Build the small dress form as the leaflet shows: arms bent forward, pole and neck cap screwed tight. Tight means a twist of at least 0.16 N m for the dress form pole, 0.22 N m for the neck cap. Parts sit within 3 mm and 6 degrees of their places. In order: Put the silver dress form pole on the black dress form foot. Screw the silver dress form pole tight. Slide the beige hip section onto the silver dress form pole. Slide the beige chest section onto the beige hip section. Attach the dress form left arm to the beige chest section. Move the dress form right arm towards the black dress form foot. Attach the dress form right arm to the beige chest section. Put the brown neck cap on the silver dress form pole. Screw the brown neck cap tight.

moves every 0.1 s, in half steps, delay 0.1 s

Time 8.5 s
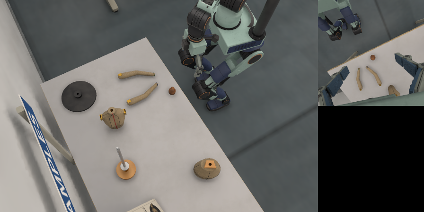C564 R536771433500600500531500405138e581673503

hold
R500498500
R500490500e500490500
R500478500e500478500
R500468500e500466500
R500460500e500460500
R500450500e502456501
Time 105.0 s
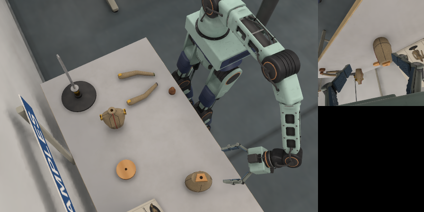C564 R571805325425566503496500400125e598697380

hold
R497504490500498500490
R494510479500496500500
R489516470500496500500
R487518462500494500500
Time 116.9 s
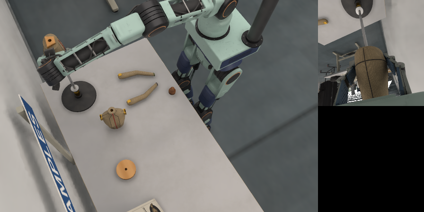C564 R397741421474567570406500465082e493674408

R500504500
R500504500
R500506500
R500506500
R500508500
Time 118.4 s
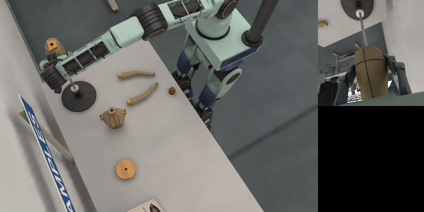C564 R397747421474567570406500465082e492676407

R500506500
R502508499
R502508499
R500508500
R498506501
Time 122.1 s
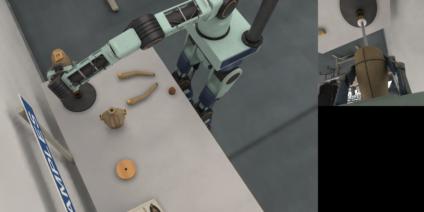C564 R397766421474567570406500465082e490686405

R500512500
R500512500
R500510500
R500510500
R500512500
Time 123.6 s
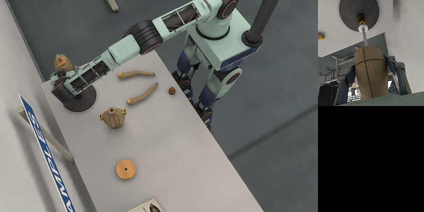C564 R397775421474567570406500465082e489692405

R499510498
R500512500
R500510500
R500510500
R500510500
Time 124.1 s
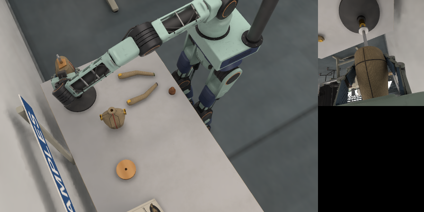C564 R397779421474567570406500465082e488695405

R500510500
R500510500
R500512500
R500512500
R499512498
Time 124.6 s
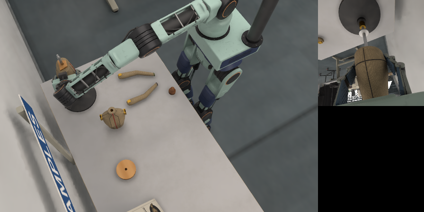C564 R397782421474567570406500465082e488697405

R499510498
R499510498
R500510500
R500512500
R500510500
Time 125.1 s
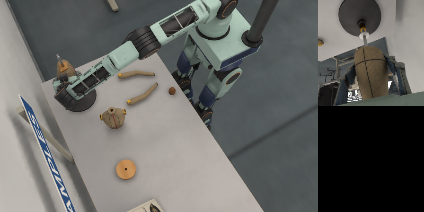C564 R397785421474567570406500465082e487700405

R500510500
R500510500
R500510500
R500510500
R500510500
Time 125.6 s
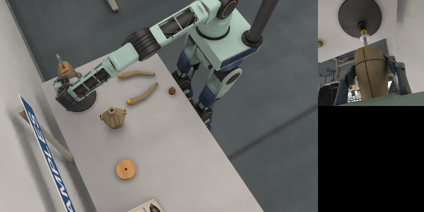C564 R397788421474567570406500465082e487702405

R500510500
R500510500
R500512500
R500512500
R500510500
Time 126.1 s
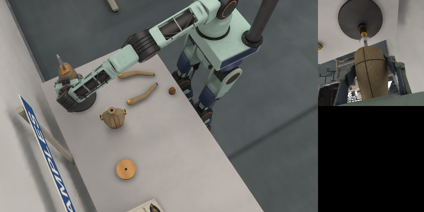C564 R397791421474567570406500466082e486705406

R500510500
R500510500
R500510500
R500510500
R500510500
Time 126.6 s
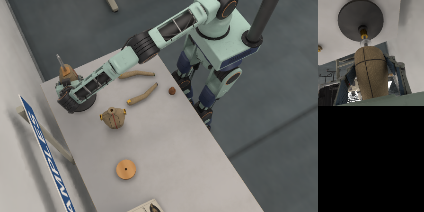C564 R397794421474567570406500465082e486708406

R500512500
R500510500
R500510500
R500510500
R500510500
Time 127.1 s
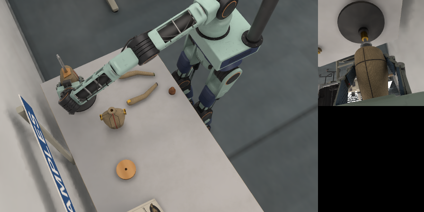C564 R397797421474567570406500465082e486711406

R500510500
R501510502
R501510502
R501512502
R501512502
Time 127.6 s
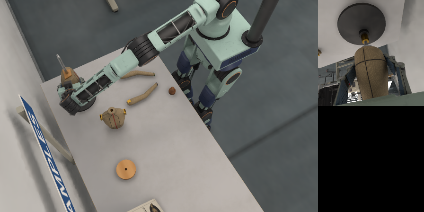C564 R397800421474567570406500465082e486713407

R500512500
R500512500
R500514500
R500512500
R500512500
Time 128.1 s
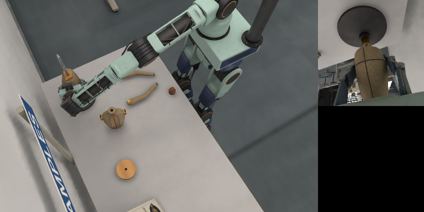C564 R397803421474567570406500465082e486717408

R500510500
R500510500
R500512500
R500512500
R500500500
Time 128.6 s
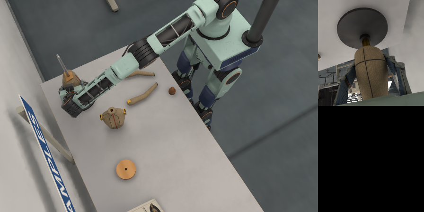C564 R397805421474567570406500465082e485721409

hold
hold
hold
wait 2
R500500500500500500540
hold
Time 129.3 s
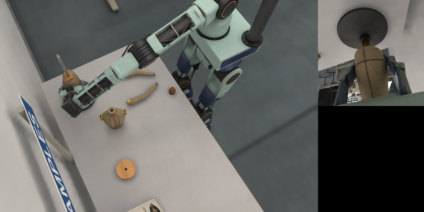C564 R397805421474567570406500465082e485720409

hold
hold
hold
hold
hold
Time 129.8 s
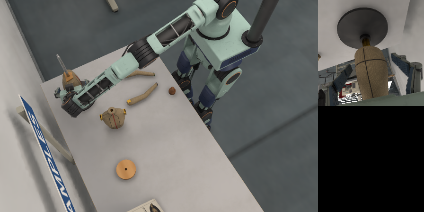C564 R397805421474567570406500465123e485720409

hold
R503476495
R506454488
R511442481
R516446479
R517448476
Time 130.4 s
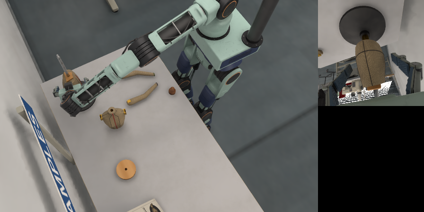C564 R398798419474567570406500465123e487711405

R518450475
R518452475
R517452471
R519454469
R519460472
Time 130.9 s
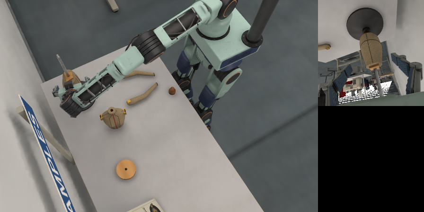C564 R403784412474567570406500465123e491699400

R513474484500500500500
hold
hold
hold
R510500490
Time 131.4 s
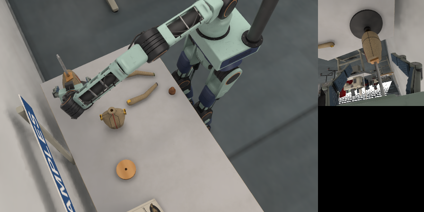C564 R406778408474567570406500465123e494695399

R522500477501502502500
R539496463504504502500
R553494454506504501500
R560492447506504501500
R561494445506504501500
